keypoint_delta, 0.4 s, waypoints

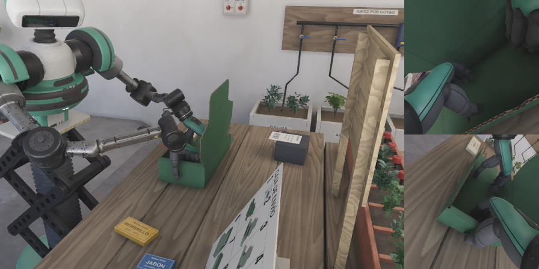R -72 589 1008, -1 100 -4, 37 5 93, 29, tips 15 25 124, 21 68 125, 4 69 125, -13 70 122, -28 71 109. L -12 594 1174, 0 100 0, -93 0 36, 61, tips 15 -9 125, 21 -85 125, 4 -85 126, -13 -86 122, -28 -88 109. Base. Camera 1406, 0 41 91, 100 0 0

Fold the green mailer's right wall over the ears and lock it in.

R476502450500499504497499495t500500500i501500499m500500500r500500500l500500500 L499500500506501498498499501t500500500i500500500m500500499l500500500 B500500500
